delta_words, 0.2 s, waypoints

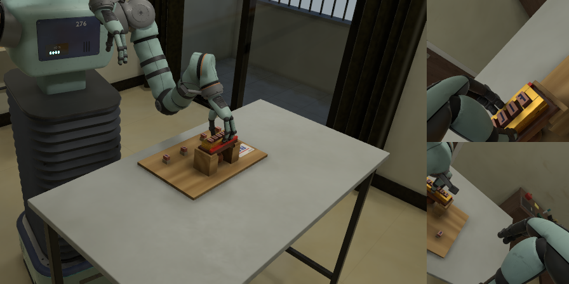R -228 397 1121, 0 100 0, 57 0 -82, 81, tips 13 -10 103, 18 89 104, 3 89 105. L 71 602 1083, -1 100 -1, -75 0 66, 31, tips 12 -17 105, 17 -60 105, 3 -61 105. Camera 1489, 4 50 87, 100 -9 0

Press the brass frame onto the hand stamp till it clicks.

R right 0 tipaway 0 L down 3 tipaway 0 close 15t501489498i500508498m500504499
